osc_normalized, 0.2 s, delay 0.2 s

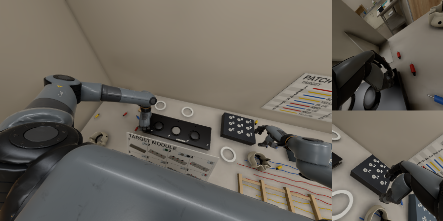R 451 -399 176, 0 1 -100, 100 2 0, 52, tips 17 12 124, 27 81 124, 6 81 125, -13 40 67. L 372 250 60, 0 1 -100, 98 22 0, 14, tips 16 -25 123, 25 -67 125, 6 -44 67, -13 -42 59. Base. Head 17 57. Camera 117 20 755, 52 16 -84, 29 -96 0

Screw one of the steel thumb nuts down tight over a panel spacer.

[0.000, 0.000, 0.000, 0.000, 0.000, 0.000, -0.07, 0.000, 0.000, 0.000, 0.000, 0.000, 0.000, 0.000, 0.000, 0.000, 0.000, 0.000, 0.000, -0.003, -0.002, 0.000, -0.004, 0.004, -0.477, 0.99, 0.005, 0.007, 0.000, 0.000, -0.006, 0.001, 0.000, -0.007, -0.009, -0.001, -0.005, -0.009, 0.000, 0.000, 0.000, 0.000, 0.000]
